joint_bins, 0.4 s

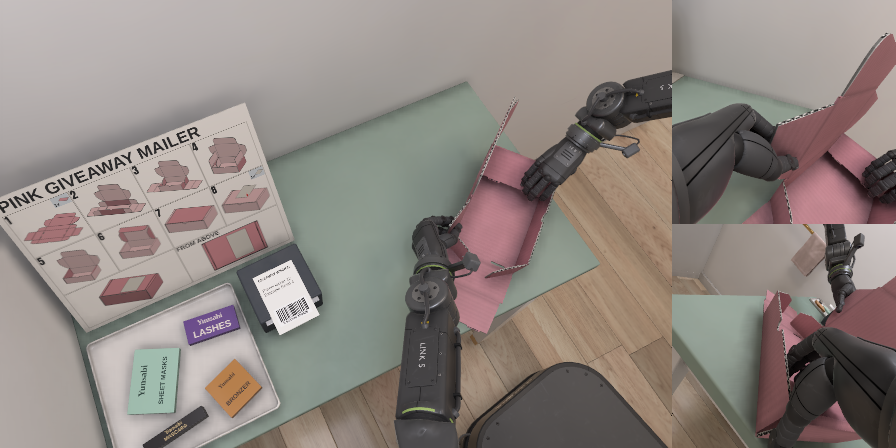R joints 91 24 -144 66 10 48 60, 528 -112 818, -3 19 -98, -12 97 20, 67, tips -1 -27 91, 18 46 104, 3 59 109, -11 61 104, -26 59 94. L joints 67 53 -99 95 11 -1 135, 563 112 894, 3 -87 -50, -100 -6 5, 0, tips 13 -33 104, 18 -43 106, 4 -43 105, -11 -41 102, -23 -41 92. Torso joints 732. Base. Camera 372 501 1738, 34 -24 -91, -58 -81 0

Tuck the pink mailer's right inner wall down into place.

110 121 145 83 96 176 125 139 140 140 137 128 125 129 128 121 125 129 122 127 130 132 126 127 128 129 128 128 128 128 0 128 128 128 128 128 128 128 128 128 128 128 128 128 128 128 129 128 128 128
